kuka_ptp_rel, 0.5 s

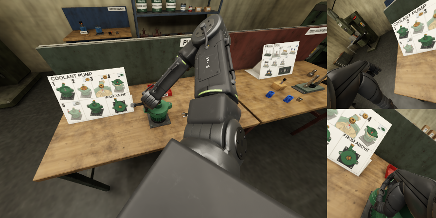R joints -40 121 4 131 33 -60 138, 437 -373 119, 15 5 -99, 68 -73 7, 5, tips 14 25 90, 15 49 92, 6 37 53, -8 35 47, -18 35 43. L joints 104 37 -91 105 68 -81 69, 559 102 305, 0 0 -100, -100 0 0, 81, tips 13 10 103, 18 -89 104, 3 -90 105, -11 -90 102, -24 -88 86. Torso joints 749. Base. Head -56 48. Camera 99 -67 598, 38 -56 -74, -83 -56 0

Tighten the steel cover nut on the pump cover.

R: PTP_REL {A1 -2.96, A2 1.15, A3 3.73, A4 -0.64, A5 4.37, A6 -4.17, A7 5.10}
R: GRIP(6.2)
R: SET_thumb({thumb_x -0.5, thumb_y -8.6, thumb_z 3.6})
R: SET_index({index_x -1.7, index_y 11.4, index_z 5.9})
L: PTP_REL {A1 0.04, A2 0.08, A3 0.01, A4 0.25, A5 -0.03, A6 -0.08, A7 0.16}
